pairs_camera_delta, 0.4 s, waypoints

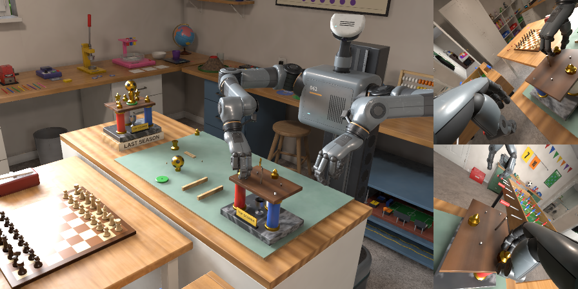R 83 92 1341, -2 92 38, 26 37 -89, 29, tips 17 24 124, 26 70 124, 6 70 124, -13 40 67. L 324 93 1158, -2 91 40, 89 -17 43, 35, tips 17 -21 123, 26 -72 124, 6 -72 124, -13 -40 66. Base. Camera 799, 2 -91 -40

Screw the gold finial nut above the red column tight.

R: position x=+0 y=+0 z=+0 rotation rx=-0.2 ry=-3.9 rz=-2.2 grip=-2 thumb thumb_x=+0 thumb_y=+2 thumb_z=-1 index index_x=+0 index_y=+0 index_z=+0 middle middle_x=+0 middle_y=-2 middle_z=+0 ring ring_x=+0 ring_y=+0 ring_z=+0 | L: position x=+0 y=+0 z=+0 rotation rx=+0.0 ry=+0.1 rz=+0.1 grip=-1 thumb thumb_x=+0 thumb_y=+0 thumb_z=+0 index index_x=+0 index_y=+0 index_z=+1 middle middle_x=+0 middle_y=-1 middle_z=+0 ring ring_x=+0 ring_y=+0 ring_z=-1 | base forward=+0 left=+0 turn_left=+0.0
